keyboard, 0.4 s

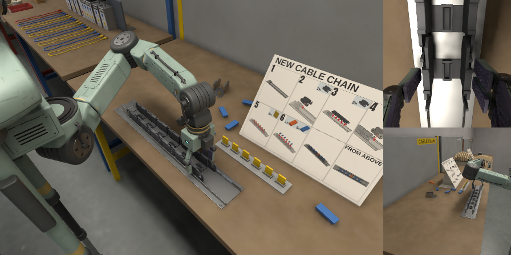R 1 605 501, 0 100 0, 75 0 67, 70. Base. Camera 643, -2 67 74, 100 4 0

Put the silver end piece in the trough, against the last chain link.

> r16 w1
